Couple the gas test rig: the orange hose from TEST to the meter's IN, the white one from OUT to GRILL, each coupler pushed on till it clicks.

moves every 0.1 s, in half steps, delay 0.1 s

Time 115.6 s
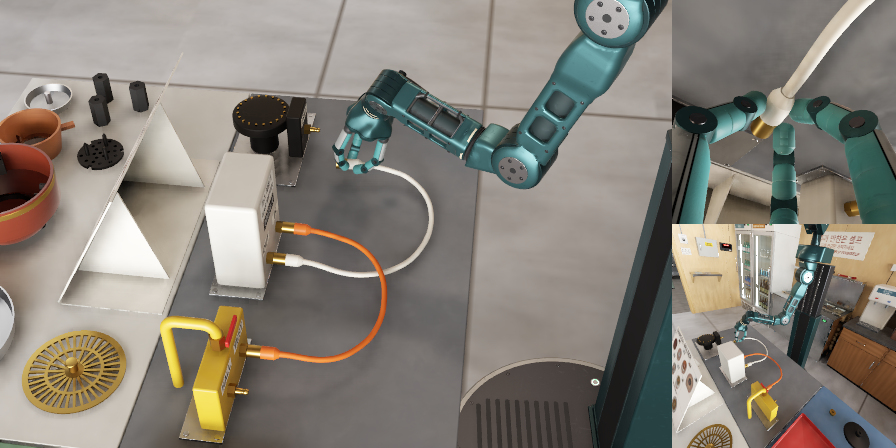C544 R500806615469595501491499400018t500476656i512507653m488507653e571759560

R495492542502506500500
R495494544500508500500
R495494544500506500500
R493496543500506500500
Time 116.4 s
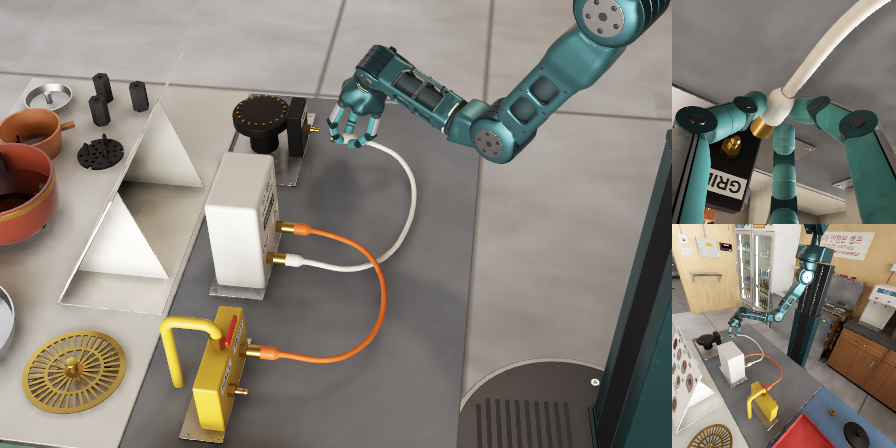C544 R498804631469595504484499401018t500476656i512507653m488507653e564753569

R493498519
R495498514
hold
hold
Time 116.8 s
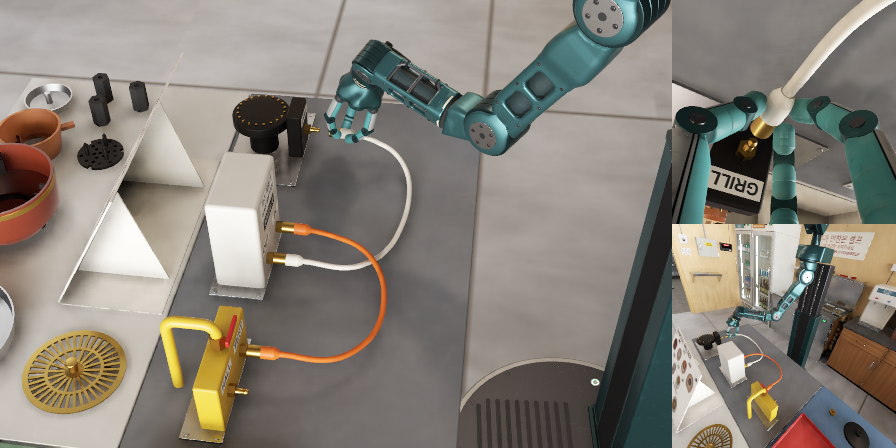C544 R497804634469595504483499402018t500476656i512507653m488507653e562752572

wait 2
R496498500500500496500
R492494499499500490500
R488494499499500490500
R488496501
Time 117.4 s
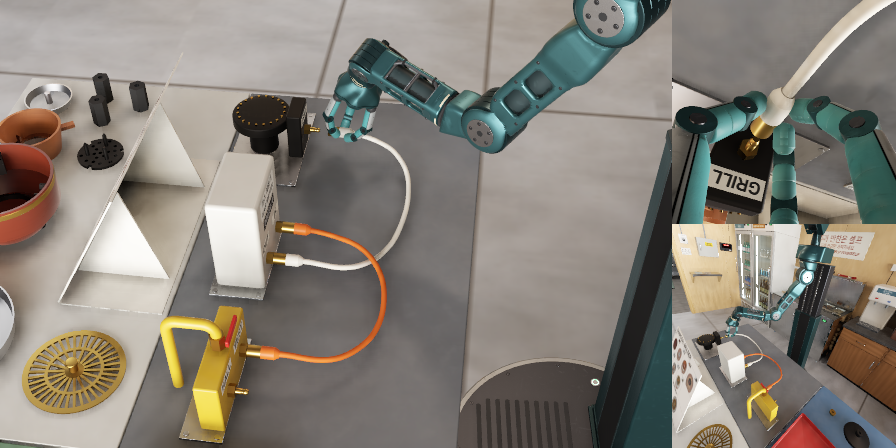C544 R496803634473596504482499402018t500476656i512507653m488507653e559750573

R490500501
R490498501
R490498501
R488498503
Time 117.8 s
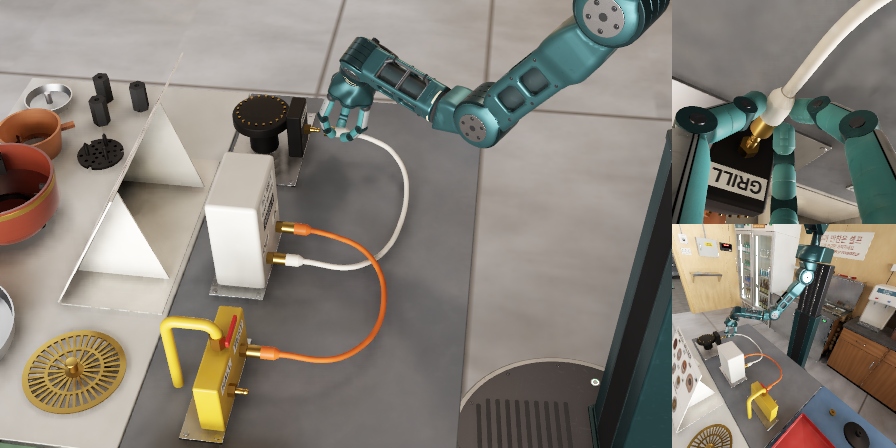C544 R494803634474596504482499402018t500476656i512507653m488507653e557748574

R488500503
R490500503
R490498503
R490498501
